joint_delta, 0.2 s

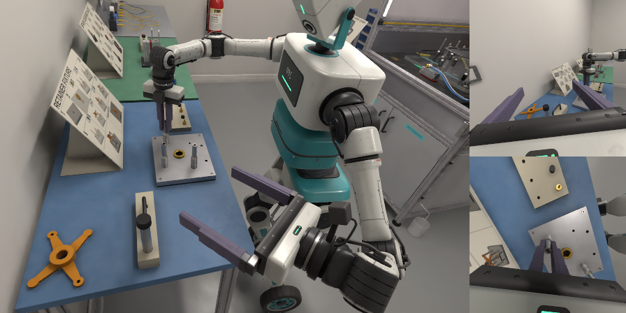R joints 80 25 -77 82 -100 97 168, 520 -117 100, 0 0 -100, -92 38 0, 15. L joints -13 47 60 106 -57 81 -45, 396 435 344, 73 -68 -7, -68 -73 2, 128. Torso joints 364. Base. Camera 446 761 709, -17 -75 -64, -99 13 11

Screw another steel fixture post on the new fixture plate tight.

R500499498500500499481515 L500500500499500500500500 B500500500
